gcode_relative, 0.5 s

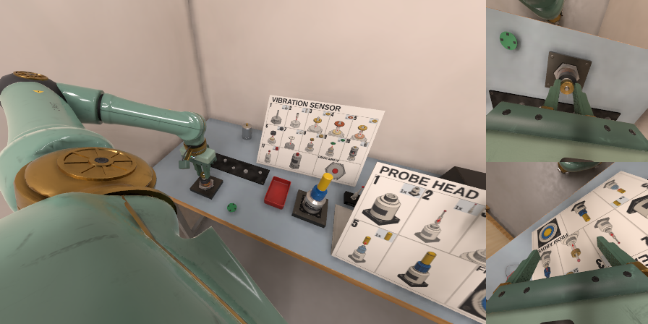R 548 -226 250, 0 0 -100, -5 100 0, 110. L 270 459 83, 0 0 -100, -39 92 0, 25. Base. Head 48 45. Camera 111 60 545, 47 53 -71, 74 -67 0

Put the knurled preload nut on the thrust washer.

T2 G91 G1 X0.3 Y0.3 Z-1.4 A0.0 B0.0 C0.0 S18.9
